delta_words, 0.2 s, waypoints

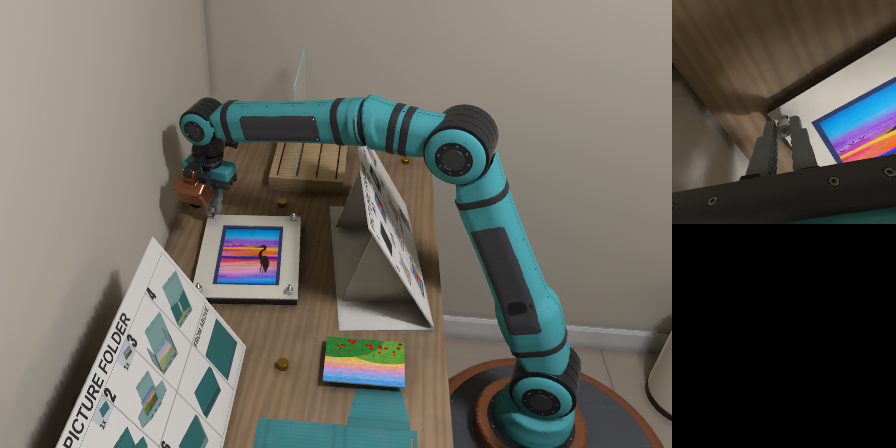R -248 943 1266, 1 100 1, 95 0 -31, 15. Base. Camera 1001, 3 61 79, 100 -4 0

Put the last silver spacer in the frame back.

R down 7 tipaway 0 close 15 B500500500
